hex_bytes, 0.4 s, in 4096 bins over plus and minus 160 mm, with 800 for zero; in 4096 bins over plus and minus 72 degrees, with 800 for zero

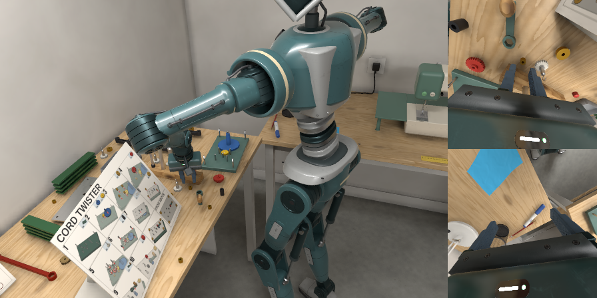R 273 719 1469, 0 100 0, -68 0 -73, 110. L -188 821 1062, -1 98 21, -100 0 -3, 28. Base. Camera 869, -4 55 83, 100 7 0

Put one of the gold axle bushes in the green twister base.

80080080080080080000080980383F800800800BFB800800800
